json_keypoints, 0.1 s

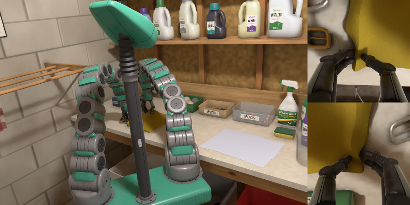R 731 -246 29, 0 0 -100, 83 56 0, 27, tips 0 -24 147, 12 21 147, -12 21 146. L 626 -95 28, 11 -17 -98, -83 -56 0, 12, tips 0 13 143, 12 -17 145, -12 -16 145. Camera -921 160 701, 91 -25 -34, -30 -95 -10
{"right": {"points": [731.3, -246.5, 149.1, 711.4, -259.7, 29.2, 750.5, -233.1, 29.1], "thumb": [0.0, -23.7, 146.6], "index": [11.5, 20.6, 146.7], "middle": [-11.5, 20.6, 146.4]}, "left": {"points": [612.7, -74.5, 145.8, 613.1, -103.7, 28.4, 639.4, -85.9, 28.3], "thumb": [0.0, 12.6, 143.1], "index": [11.5, -16.9, 144.6], "middle": [-11.5, -15.6, 144.8]}}

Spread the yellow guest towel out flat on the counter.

{"right": {"points": [731.0, -246.5, 151.1, 711.0, -260.0, 31.1, 750.9, -232.8, 31.2], "thumb": [0.0, -24.7, 146.6], "index": [11.5, 20.0, 146.7], "middle": [-11.5, 20.2, 146.3]}, "left": {"points": [612.6, -74.5, 147.8, 613.9, -103.2, 30.4, 638.6, -86.4, 30.3], "thumb": [0.0, 12.6, 144.1], "index": [11.5, -15.3, 145.0], "middle": [-11.5, -15.6, 145.8]}}
